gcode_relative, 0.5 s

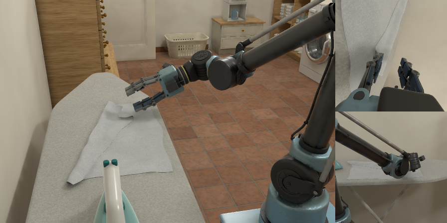R 579 438 951, -2 92 -38, -1 38 92, 52. Camera -471 543 1409, 88 -18 -44, -20 -98 0

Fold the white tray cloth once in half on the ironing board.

G91 G1 X3.8 Y42.7 Z1.4 A-32.9 B-0.7 C1.9 S20.0
